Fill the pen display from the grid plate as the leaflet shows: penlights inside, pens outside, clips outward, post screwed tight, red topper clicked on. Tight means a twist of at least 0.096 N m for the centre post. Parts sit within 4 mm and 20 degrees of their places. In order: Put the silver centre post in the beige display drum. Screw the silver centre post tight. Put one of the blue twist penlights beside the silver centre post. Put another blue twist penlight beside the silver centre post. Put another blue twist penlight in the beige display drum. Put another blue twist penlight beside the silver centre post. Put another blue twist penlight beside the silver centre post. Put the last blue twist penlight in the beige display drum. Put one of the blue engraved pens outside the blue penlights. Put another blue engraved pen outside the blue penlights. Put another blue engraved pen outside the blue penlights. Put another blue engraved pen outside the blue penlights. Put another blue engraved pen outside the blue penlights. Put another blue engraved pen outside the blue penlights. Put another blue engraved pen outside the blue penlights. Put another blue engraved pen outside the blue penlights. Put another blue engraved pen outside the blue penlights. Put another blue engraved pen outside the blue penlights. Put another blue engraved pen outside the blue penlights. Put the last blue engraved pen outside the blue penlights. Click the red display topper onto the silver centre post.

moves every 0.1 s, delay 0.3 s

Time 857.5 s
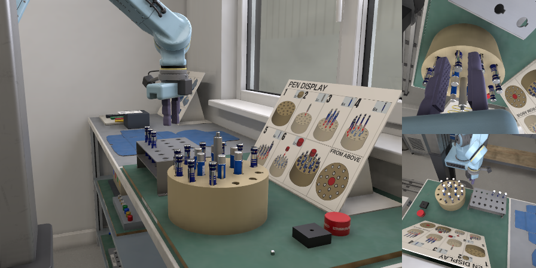C511 R483539474500600500551500586023e421443447

R482500537500475500500
R483500537500475500500
R483502536500475500500
R484510533500478500500
R487518527500482500500
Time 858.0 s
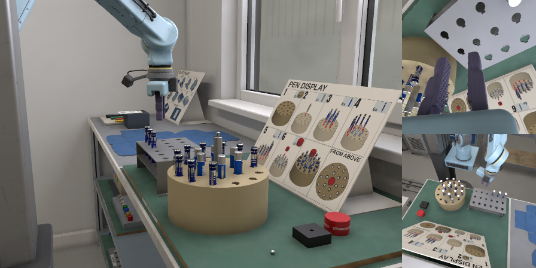C511 R472539497500600500500500600023e419446452

R493520516501489500500
R498517506501496500500
R500510501
hold
R500500500500500500500
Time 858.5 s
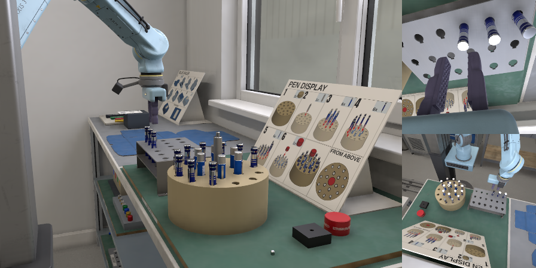C511 R465546513500600500465500594023e419452460

hold
hold
R500502499
R500505499
R500509499
R500511499
